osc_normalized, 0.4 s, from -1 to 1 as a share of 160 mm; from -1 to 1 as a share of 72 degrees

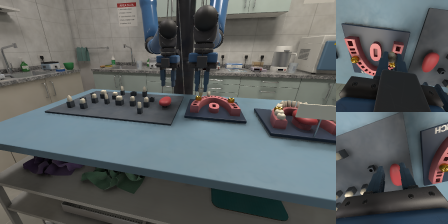R 464 4 997, 0 1 -100, 10 99 1, 38. L 578 156 1012, 0 1 -100, -7 -100 -1, 20. Base. Camera 1162 164 1151, -90 -21 -38, -23 97 0

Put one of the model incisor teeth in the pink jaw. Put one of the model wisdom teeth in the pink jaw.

[0.035, -0.701, 0.001, -0.001, 0.002, 0.445, 0.20, -0.012, -0.103, -0.003, 0.000, 0.000, 0.000, 1.00, 0.000, 0.000, 0.000]
